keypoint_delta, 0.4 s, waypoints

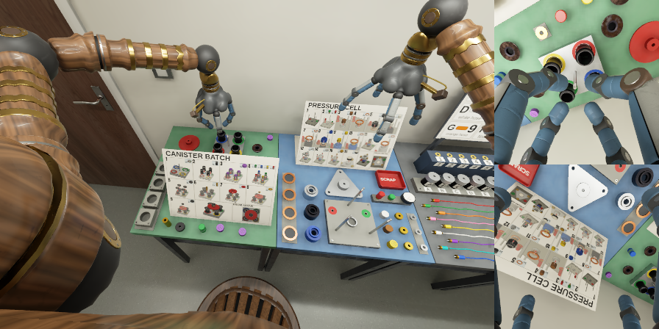R 424 482 538, 0 100 0, -95 0 31, 195, tips 0 -110 179, 109 0 179, 0 109 179, -109 0 179. L -124 645 654, 1 100 2, -97 1 -25, 37, tips 0 28 179, 28 0 179, 0 -28 178, -29 0 179. Base. Camera 1718, 0 82 57, 100 0 0

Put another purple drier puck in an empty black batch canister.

R500500500t500500500i500500500m500500500r500500500 L526426376500501493505499509t500502500i503500500m500497500r498500500 B500500500
